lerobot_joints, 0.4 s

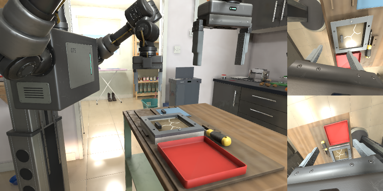R joints 136 10 -142 68 -71 57 23, 603 -246 1206, 0 0 -100, -92 -40 0, 110. L joints 122 -1 -97 106 -70 26 -66, 413 -38 1094, 3 -6 -100, 100 5 2, 79. Torso joints 731. Base. Camera 474 -670 1216, -12 97 -23, 99 12 0
{"right_j1.pos": 136.4, "right_j2.pos": 9.9, "right_j3.pos": -142.1, "right_j4.pos": 68.4, "right_j5.pos": -71.4, "right_j6.pos": 56.8, "right_j7.pos": 22.6, "right_grip.pos": 100, "left_j1.pos": 122.4, "left_j2.pos": -1.3, "left_j3.pos": -97.2, "left_j4.pos": 105.7, "left_j5.pos": -69.5, "left_j6.pos": 26.3, "left_j7.pos": -66.4, "left_grip.pos": 71, "t1.pos": 730.5, "forward.pos": 0.0, "left.pos": 0.0, "turn_left.pos": 0.0}

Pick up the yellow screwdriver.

{"right_j1.pos": 136.3, "right_j2.pos": 9.6, "right_j3.pos": -142.4, "right_j4.pos": 68.0, "right_j5.pos": -71.4, "right_j6.pos": 57.1, "right_j7.pos": 22.3, "right_grip.pos": 100, "left_j1.pos": 118.6, "left_j2.pos": 0.8, "left_j3.pos": -100.5, "left_j4.pos": 98.5, "left_j5.pos": -69.7, "left_j6.pos": 23.3, "left_j7.pos": -27.7, "left_grip.pos": 30, "t1.pos": 729.7, "forward.pos": 0.0, "left.pos": 0.0, "turn_left.pos": 0.0}
